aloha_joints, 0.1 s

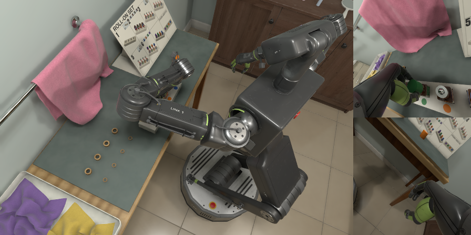R joints 31 91 -80 113 -120 8 -171, 317 -382 716, 0 0 -100, 87 49 0, 33, tips 15 23 124, 23 71 125, 6 71 125, -10 41 66, -21 39 60. L joints 107 35 -115 124 70 -100 143, 415 188 910, 0 0 -100, -58 -82 0, 18, tips 16 -23 124, 15 -68 125, 6 -45 62, -10 -43 56, -22 -42 51. Torso joints 375. Base. Camera -45 611 1836, 31 -39 -87, -71 -70 6
[1.867, 0.611, -2.002, 2.173, 1.230, -1.739, 2.494, 0.19, 0.016, -0.023, 0.124, 0.015, -0.068, 0.125, 0.006, -0.045, 0.062, -0.010, -0.043, 0.056, -0.022, -0.042, 0.051, 0.545, 1.591, -1.399, 1.973, -2.098, 0.148, -2.989, 0.34, 0.015, 0.023, 0.124, 0.023, 0.071, 0.125, 0.006, 0.071, 0.125, -0.010, 0.041, 0.066, -0.021, 0.039, 0.060, 0.375, 0.000, 0.000, 0.000]

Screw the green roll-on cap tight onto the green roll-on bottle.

[1.854, 0.607, -2.008, 2.169, 1.217, -1.734, 2.500, 0.03, 0.017, -0.038, 0.121, 0.017, -0.055, 0.122, 0.006, -0.044, 0.063, -0.010, -0.043, 0.056, -0.022, -0.042, 0.051, 0.545, 1.591, -1.399, 1.973, -2.098, 0.148, -2.990, 0.34, 0.015, 0.023, 0.124, 0.024, 0.070, 0.125, 0.006, 0.071, 0.126, -0.010, 0.041, 0.065, -0.021, 0.039, 0.059, 0.375, 0.000, 0.000, 0.000]
